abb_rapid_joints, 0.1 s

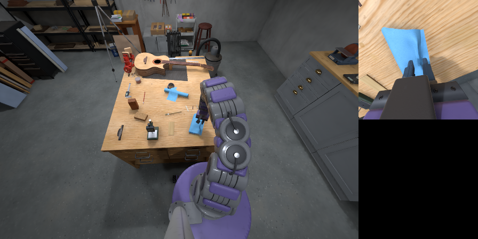R joints 21 20 -14 23 29 9 2, 543 -80 986, 1 0 -100, -42 -91 0, 24. Torso joints 316. Base. Head -4 58. Camera 44 135 1850, 53 -4 -85, -7 -100 0
MoveAbsJ [20.8,20.4,-13.5,23.0,29.4,8.8,1.5], vmax, fine, tool0;
g_MoveTo 24.2;
Set_torso [316.2];
Set_base [0.0,0.0,0.0];
Set_head [-4.0,58.0];

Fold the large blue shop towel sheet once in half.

MoveAbsJ [21.0,19.0,-12.7,23.4,28.7,9.7,0.1], vmax, fine, tool0;
g_MoveTo 48.2;
Set_base [-0.1,-0.1,0.0];
